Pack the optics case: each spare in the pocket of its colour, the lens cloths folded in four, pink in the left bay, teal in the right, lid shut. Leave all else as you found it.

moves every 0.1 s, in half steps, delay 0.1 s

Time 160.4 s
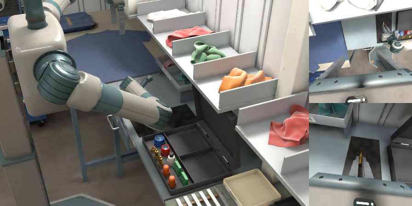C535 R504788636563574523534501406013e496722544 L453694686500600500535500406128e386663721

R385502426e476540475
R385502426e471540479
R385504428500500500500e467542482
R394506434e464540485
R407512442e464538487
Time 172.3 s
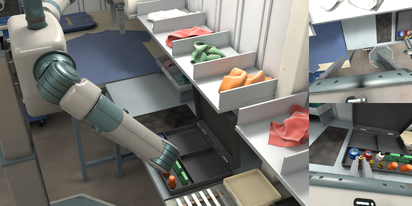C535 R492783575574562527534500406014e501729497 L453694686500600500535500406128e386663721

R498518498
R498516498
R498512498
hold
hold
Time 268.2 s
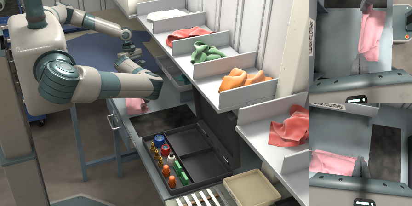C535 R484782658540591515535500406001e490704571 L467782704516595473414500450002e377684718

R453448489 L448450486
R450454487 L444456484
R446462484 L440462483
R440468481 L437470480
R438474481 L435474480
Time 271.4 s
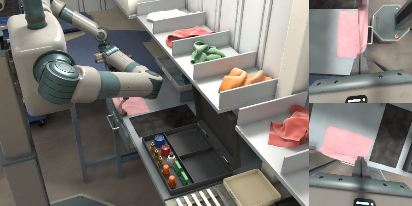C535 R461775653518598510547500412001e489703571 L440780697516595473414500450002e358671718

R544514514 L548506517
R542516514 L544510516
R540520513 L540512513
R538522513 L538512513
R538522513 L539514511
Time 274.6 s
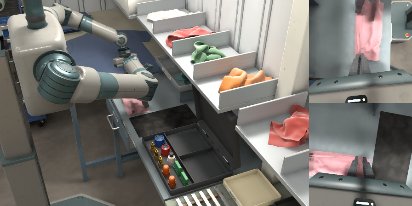C535 R484793661523597508534500406024e484707574 L462792705516595473414500450020e377688717

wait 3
R499490496 L498490500
R497482495 L498482502
R495470493 L495468503
R492462490 L495458505500498500500
R490456486502496498500 L493452505502490500500
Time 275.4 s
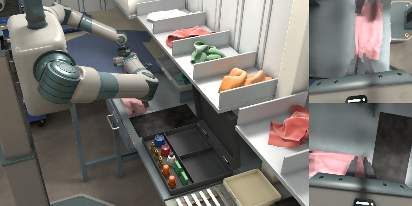C535 R483790660523597508534500406024e486706573 L462789706516595473414500450020e375686717

R491454480502492498500 L493454505502478502500
R496458477503486496500 L494462501501466504500
R498466475503484496500 L496474499501458506500
R501474474503482496500 L497482495502452509500
R501478474503482496500e533486476 L497486495502450509500e495486503
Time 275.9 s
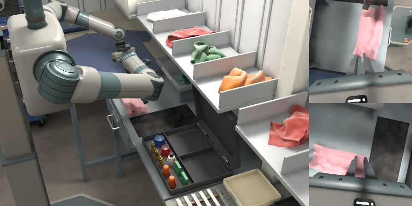C535 R482783657524596512541501409024e492704568 L461782707518596477424499435020e372681718

R503480472503482496500 L497488493502448509500
R503480472503482496500 L497488493503448507500
R503480470503480496500 L495490495502450509500
R501480470503480496500 L495488495503450507500
R503480470503480496500 L495488495502450509500
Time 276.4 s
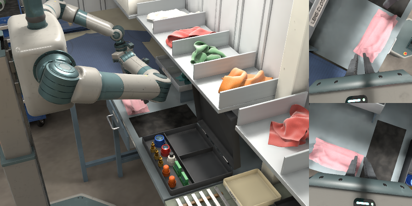C535 R483779652525595517552502414024e499702562 L461781706519597485450496413020e370679719

R503480472503482496500 L495488495502448509500
R503482472503482496500 L495490493502448509500
R501482472503482494500 L497490493503448507500
R503482472503480494500 L495490493503450507500
R501480474503480494500 L495490495503450507500
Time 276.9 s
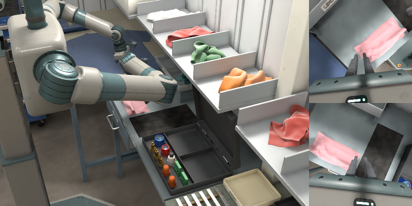C535 R484776647525594522562502422024e504700556 L460779706518598493482496402020e370679719

R503480474503480496500 L493490495502450509500
R501480474503480496500 L493490495502448509500
R503480472503482496500 L493490493502448509500
R501480472503482496500 L495490493502450509500
R502482476503484496500e520480479 L495490495503456507500
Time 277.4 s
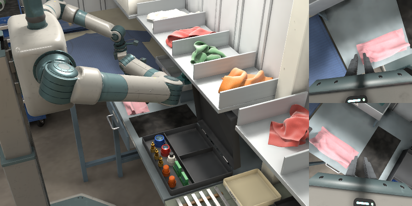C535 R484773642524593527572501431024e509697550 L459778705514599500516498401020e372680719

R502486480501486496500 L497492495503466505500
R500490488500492498500 L497494495502478502500
hold
hold
hold
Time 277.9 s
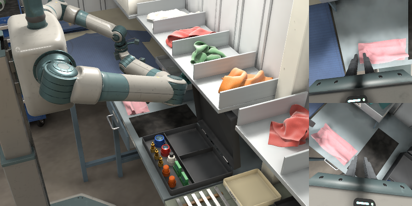C535 R484771640524593529577500436024e511695548 L459777705511599503535499406020e373681718

hold
L499506496499500504523
L497516495497500506500
L497532493495500507500
L497546493492500509500
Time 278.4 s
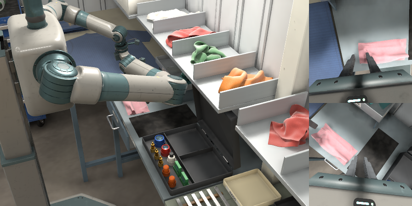C535 R484771640524593529577500436024e511695548 L459778704509600502535499406043e374682718

L498554491492500511500
L498556491492500511500
L497550493494500509500
L497542493
L497534495
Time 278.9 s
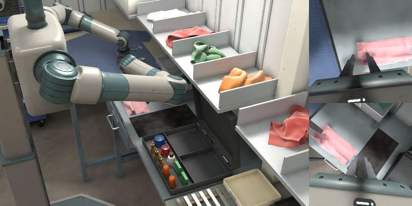C535 R485771640524593529577500436024e511695548 L458789704502600497535496406043e379689717

L496528497
L496524497e511508498
L498522498500500500500
L498520498
L498516498
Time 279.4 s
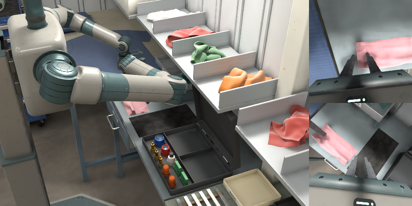C535 R484771640524593529577500436024e511695548 L458794703502600497535496406043e380690716

hold
hold
hold
L498506498498500500492
hold
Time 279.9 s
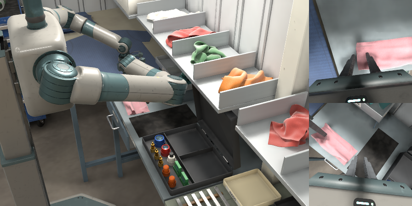C535 R484770640524593529577500436024e511695548 L458795703501600497535497406041e381691716

L499504496498500500497
hold
L499506494500500500497
hold
hold
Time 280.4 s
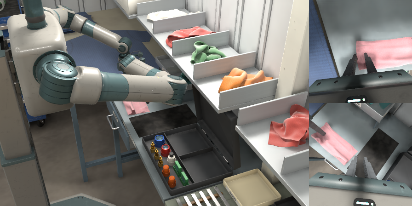C535 R484771640524593529577500436024e511695548 L458795704501600497535497406030e381691716

hold
L499504494498500500492
hold
L498506498500500500500
hold
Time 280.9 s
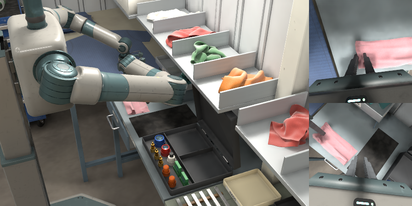C535 R484770640524593529577500436024e511695548 L458795703502600496535496406022e381691716

hold
hold
L498506498500500500492
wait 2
L499506496500502500496
hold
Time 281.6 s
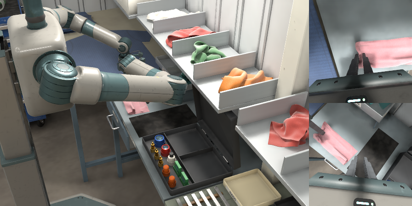C535 R484770640524593529577500436024e511695548 L458795704502600496535496406014e381691716

hold
L499506494500500500500
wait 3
L499506494500500500494
hold
L499506492500500500497
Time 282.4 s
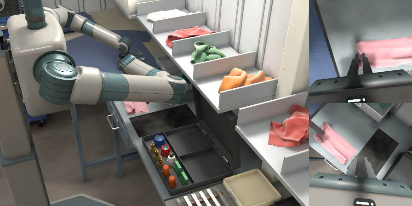C535 R484770640524593529577500436024e511695548 L458795704502600497535497406008e381691716

hold
L500508490498500500497
hold
hold
L499506492
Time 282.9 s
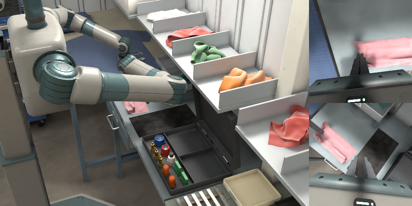C535 R484770640524593529577500436024e511695548 L458795704502600497535497406002e381691716

L499506492500502500497
hold
hold
L499506492498500500500
hold
hold
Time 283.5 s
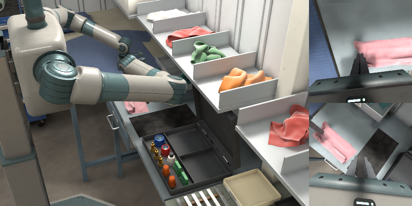C535 R484770640524593529577500436024e511695548 L458795704502600497535497406002e381691716

hold
L499502492
L500496490
L500486490
L500478490
L501468492
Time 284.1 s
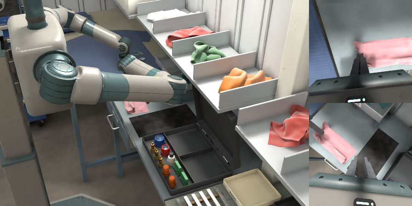C535 R485771640524593529577500436024e511695548 L458794703502600496535496406002e380690716

L499464492502500500500
L502462490504500501500
L503462486
L503462482506500503500
L504464478508500503500
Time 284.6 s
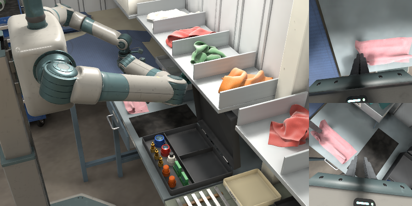C535 R485770640524593529577500436024e511695548 L458788701501600498535498406002e380688717

L504464476509500504500
L506464477509500504500
L506468479508500503500
L503474482508500503500
L502482488
